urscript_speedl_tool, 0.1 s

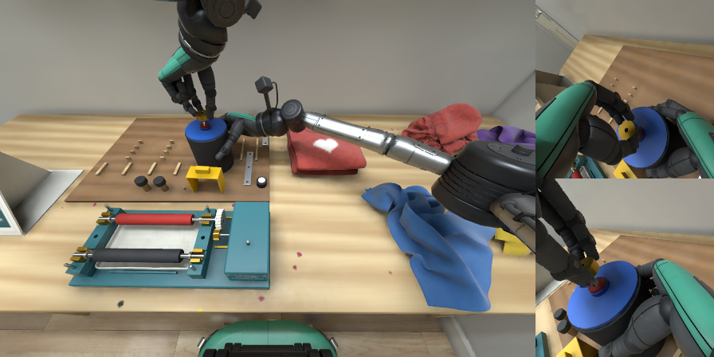R -147 297 374, -77 45 -45, -50 0 87, 95, tips 15 -12 122, 21 100 126, 4 97 125, -12 96 122, -28 94 107. L -146 205 372, -1 100 0, 87 1 -50, 22, tips 15 -27 124, 23 -63 125, 6 -66 125, -10 -43 56, -22 -42 51. Base. Head 0 34. Camera 373, 0 76 65, 100 0 0

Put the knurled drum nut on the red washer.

speedl(in_tool([0.000, 0.000, 0.000, 0.00, 0.00, 0.00]), a=5) # right
rq_move(41) # right
set_thumb([0.000, 0.000, 0.000]) # right
set_index([0.000, 0.000, 0.000]) # right
set_middle([0.000, 0.000, 0.000]) # right
set_ring([0.000, 0.000, 0.000]) # right
set_little([0.000, 0.000, 0.000]) # right
speedl(in_tool([-0.004, -0.003, 0.023, 0.00, 0.00, 0.00]), a=5) # left
rq_move(236) # left
set_thumb([0.000, 0.000, 0.000]) # left
set_index([0.000, 0.000, 0.000]) # left
set_middle([0.000, 0.000, 0.000]) # left
set_ring([0.000, 0.000, 0.000]) # left
set_little([0.000, 0.000, 0.000]) # left
set_base([0.000, 0.000, 0.00])
set_head([0.00, 0.00])
